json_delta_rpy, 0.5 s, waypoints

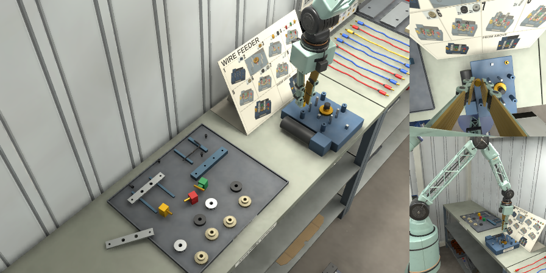R 710 -154 912, 0 2 -100, -29 -96 -2, 21. Base. Camera 122 929 2099, 46 -46 -76, -73 -69 -3

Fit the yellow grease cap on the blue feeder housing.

{"arm": {"position": {"x": 39.6, "y": -109.3, "z": 5.8}, "rotation": {"roll": -1.2, "pitch": -0.2, "yaw": -1.5}, "grip": 0.00}, "base": {"forward": -0.1, "left": 0.0, "turn_left": 0.0}}
